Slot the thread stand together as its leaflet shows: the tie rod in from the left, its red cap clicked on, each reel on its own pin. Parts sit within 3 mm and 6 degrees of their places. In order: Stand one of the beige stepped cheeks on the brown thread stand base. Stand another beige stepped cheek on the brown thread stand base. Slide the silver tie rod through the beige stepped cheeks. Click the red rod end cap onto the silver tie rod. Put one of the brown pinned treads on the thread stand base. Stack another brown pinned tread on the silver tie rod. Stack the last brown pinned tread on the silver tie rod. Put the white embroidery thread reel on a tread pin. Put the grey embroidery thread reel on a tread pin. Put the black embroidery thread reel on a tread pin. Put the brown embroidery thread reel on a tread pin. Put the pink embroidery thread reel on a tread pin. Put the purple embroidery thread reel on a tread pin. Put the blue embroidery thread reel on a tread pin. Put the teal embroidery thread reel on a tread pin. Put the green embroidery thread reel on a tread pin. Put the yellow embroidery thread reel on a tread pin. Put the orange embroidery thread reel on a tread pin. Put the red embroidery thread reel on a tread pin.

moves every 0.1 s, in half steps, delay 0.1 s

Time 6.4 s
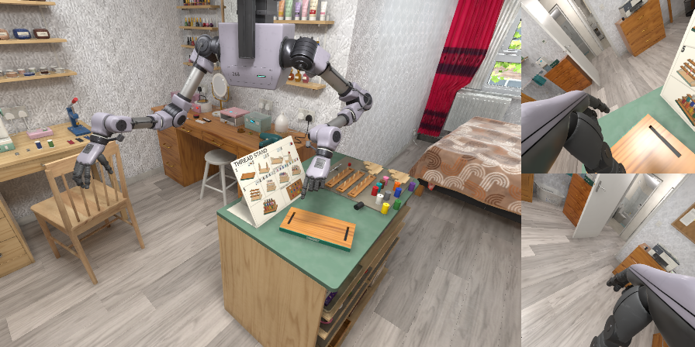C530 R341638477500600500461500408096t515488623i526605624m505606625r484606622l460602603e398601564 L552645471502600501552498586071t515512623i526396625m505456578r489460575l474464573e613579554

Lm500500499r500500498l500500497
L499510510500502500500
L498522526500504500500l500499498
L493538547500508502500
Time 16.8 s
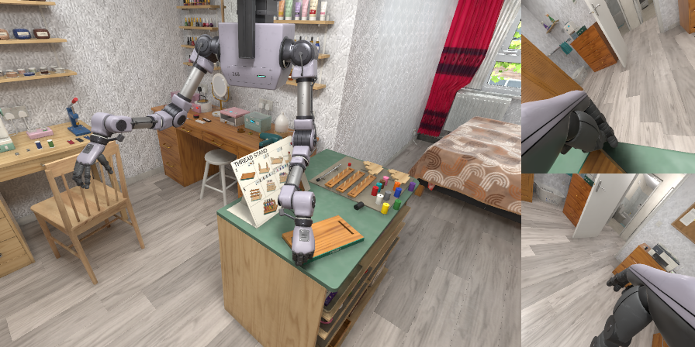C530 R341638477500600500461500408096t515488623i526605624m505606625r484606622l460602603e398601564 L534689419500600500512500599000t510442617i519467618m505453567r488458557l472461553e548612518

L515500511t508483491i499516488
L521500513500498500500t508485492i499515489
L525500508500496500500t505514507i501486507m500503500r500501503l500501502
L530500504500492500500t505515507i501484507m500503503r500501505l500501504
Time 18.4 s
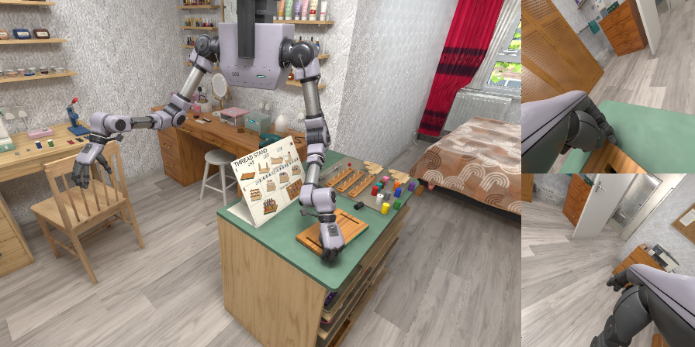C530 R340638476500600500461500408096t515488623i526605624m505606625r484606622l460602603e398601564 L562688423499600498480501598000t511441616i520463620m505452567r488457556l472460551e564611524

L550510529504488498500t508482489
L534510524
hold
hold
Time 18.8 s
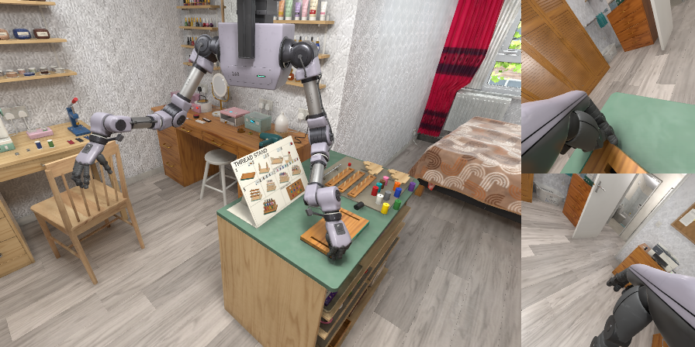C530 R341638476500600500461500408096t515488623i526605624m505606625r484606622l460602603e398601564 L568688425499600499474501597000t511441616i520464620m505452567r488457556l472460551e568611525

hold
L502502504
L494492496t508482489m500501499
L492470495t506491495i499514489m500502500r500501502l500501501
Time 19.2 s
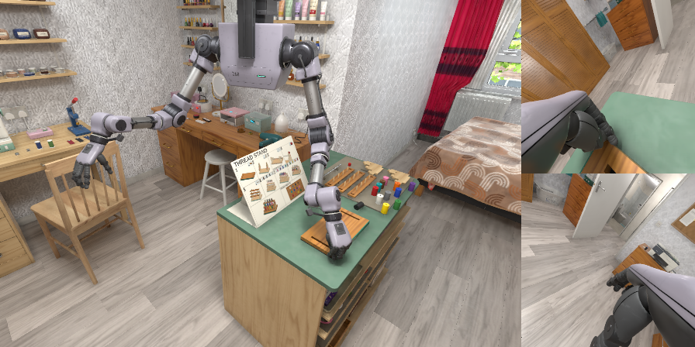C530 R341638477500600500461500408096t515488623i526605624m505606625r484606622l460602603e398601563 L568688425499600500474500596000t511442617i519465619m505452567r488457556l472460551e568610525

L494450494t505504503i500498501m500502502r500503506l500501504
L498448496t504517507i502480508m500503506r500501507l501503506
L500454500500498500500t503521506i502477507m500502504r500501506l501502506
L508466503502492500500t504522505i502477506r500501505l500501504
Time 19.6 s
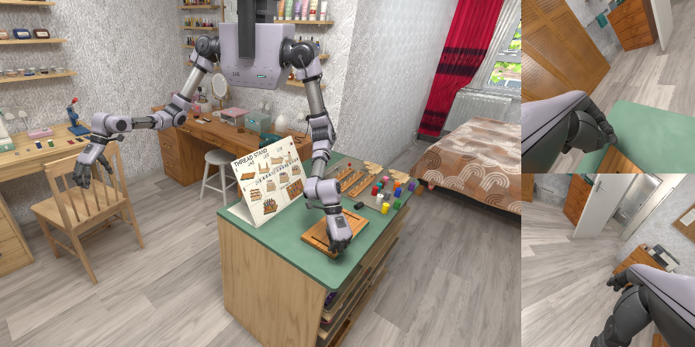C530 R341638477500600500461500408096t515488623i526605624m505606625r484606622l460602603e398601564 L566678424500600500474500596000t511448620i520460620m505455571r489459562l473462556e570610526

L521476509502486502500t504522504i502477505m500501503
L535480514502476502500t505521504i502479504l500500501
L551482521504466504500t501514501i501486501
L562484526504464504500t500512500i501488500
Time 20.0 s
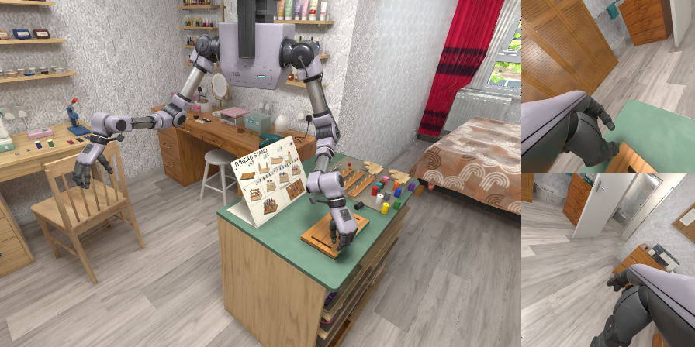C530 R341638477500600500461500408096t515488623i526605624m505606625r484606622l460602603e398601564 L572673427498600501460498592012t515472625i522434626m505457574r489460566l473463559e575609528

L568484528504464502500t500512500i501489500
L574488531504464500500t500512500i501489500
L576488531502464500500t500510500i501490500
L574488531502464500500
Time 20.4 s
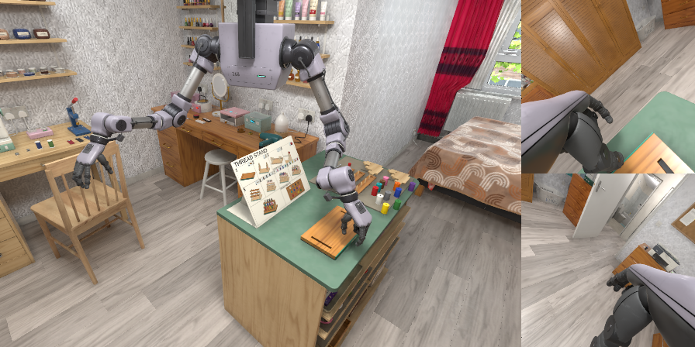C530 R341638477500600500461500408096t515488623i526605624m505606625r484606622l460602603e398601564 L587670433496600503437496577034t515487625i524420626m505457574r489460566l473463559e585604530

L572490529504466498500
L558492524502472498500
L539496517502482500500
L519498509502490500500
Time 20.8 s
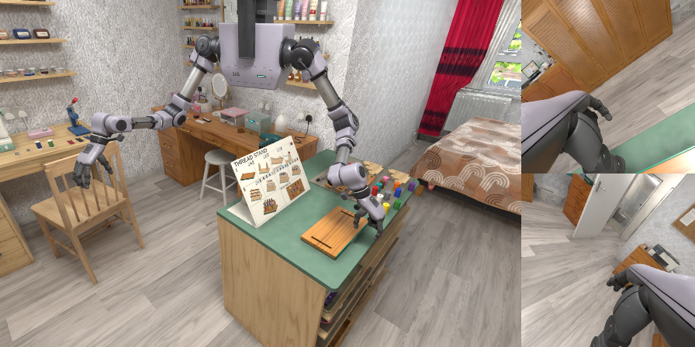C530 R341638477500600500461500408096t515488623i526605624m505606625r484606622l460602603e398601564 L601668439496600503421495561040t515491625i524415626m505457574r489460566l473463559e595598532

hold
hold
hold
B500500501
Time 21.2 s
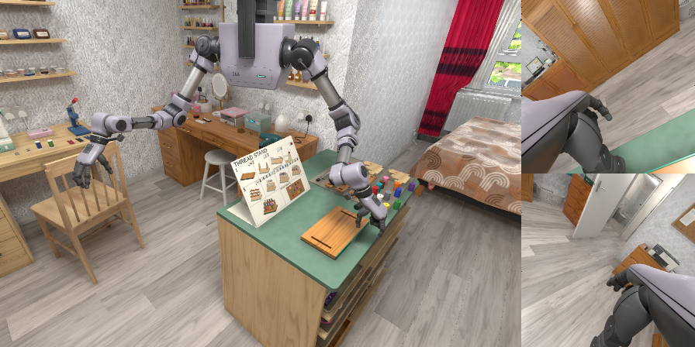C530 R341638477500600500461500408096t515488623i526605624m505606625r484606622l460602603e398601564 L603668439496600504419495558040t515491625i524415626m505457574r489460566l473463559e596597531

B501501509
B502504523
L502500500 B504507538
B505509552
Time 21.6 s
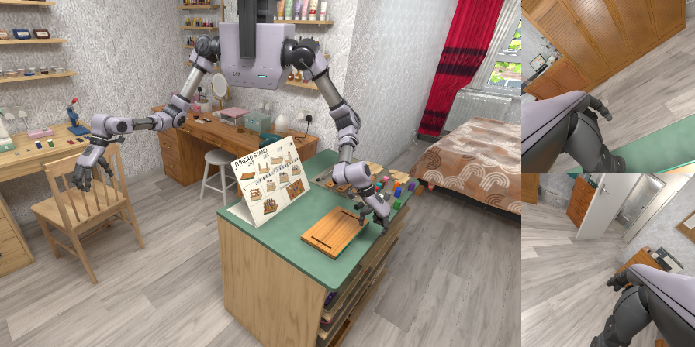C530 R346638469500600500465500406096t515488623i526605624m505606625r484606622l460602603e399601560 L609668443496600504416495555040t515491625i524415626m505457574r489460566l473463559e598597534

B506511562
B506512567
B507512570
B507512567
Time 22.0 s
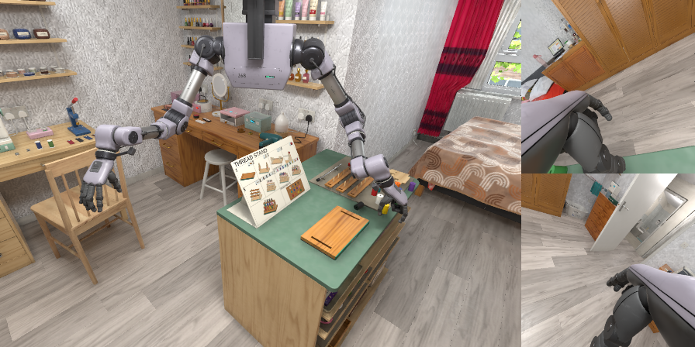C530 R372638438500600500484500401096t515488623i526605624m505606625r484606622l460602603e406601539 L636668463495600503407495538040t515491625i524415626m505457574r489460566l473463559e607597549

B506511561
B504509552
B503507539
B502504523
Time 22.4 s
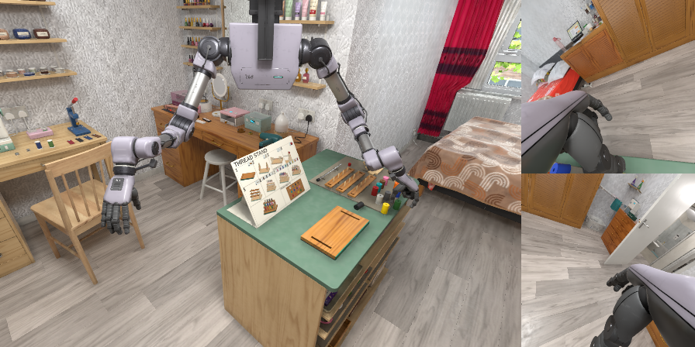C530 R401638415500600500501500400096t515488623i526605624m505606625r484606622l460602603e417601518 L656668485495600502402495521040t515491625i524415626m505457574r489460566l473463559e613597566

B501501510
B502501511
B504503524
B507505541
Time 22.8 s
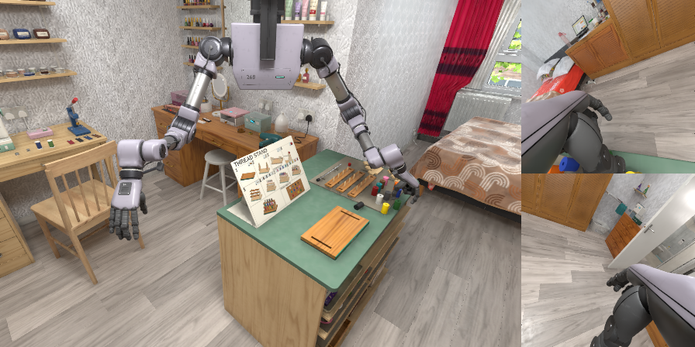C530 R408638409500600500506500400096t515488623i526605624m505606625r484606622l460602603e421601513 L660668492495600502401495516040t515491625i524415626m505457574r489460566l473463559e614597571

B509506555
B511507564
B511508568
B511509570
